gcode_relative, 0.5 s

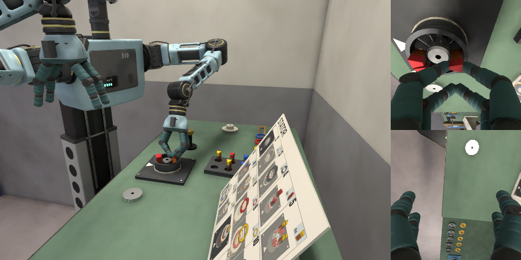R 341 -304 321, 0 0 -100, 88 47 0, 112, tips 19 -66 131, 19 66 131, -19 66 131, -19 -66 131. L 366 1 73, 14 -38 -91, 94 35 0, 13, tips 18 15 130, 19 -15 131, -19 -5 127, -19 6 127. Base. Camera 867 -594 451, -53 77 -35, 82 57 0

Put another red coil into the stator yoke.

T2 G91 G1 X0.1 Y0.0 Z-0.5 A0.0 B0.0 C0.0 S0.0
T2 M100 (thumb) 0.0 7.9 4.0
T2 M100 (index) 0.0 -10.3 6.1
T2 M100 (middle) 0.0 -6.1 3.8
T2 M100 (ring) 0.0 5.2 3.5
